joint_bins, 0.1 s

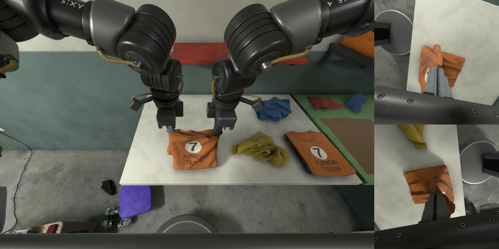R joints 124 16 -106 124 -68 21 108, 421 -104 1033, 5 0 -100, -100 -1 -5, 3. L joints 122 9 -103 117 -69 21 109, 427 56 1032, 5 0 -100, 100 0 5, 3. Torso joints 698. Base. Head 0 49. Camera 130 0 1391, 66 0 -75, 0 -100 0

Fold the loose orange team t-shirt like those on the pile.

128 128 127 127 128 128 127 0 128 128 127 127 128 128 127 0 128 128 128 128 128 128
